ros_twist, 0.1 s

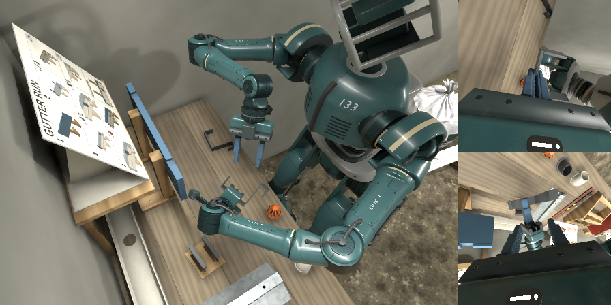R 370 -5 300, 34 40 -85, -68 73 8, 52. L 422 15 170, -57 -46 -68, -73 -11 68, 4. Base. Camera 667 425 1043, -29 -52 -80, -88 48 0

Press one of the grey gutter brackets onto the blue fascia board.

right_twist: {linear: {x: 0.000, y: 0.000, z: 0.000}, angular: {x: 0.00, y: 0.00, z: 0.00}}
right_gripper: {position: 0.052}
left_twist: {linear: {x: 0.062, y: -0.016, z: 0.055}, angular: {x: 0.39, y: 0.82, z: 0.69}}
left_gripper: {position: 0.000}
cmd_vel: {linear: {x: 0.000, y: 0.000}, angular: {z: 0.00}}
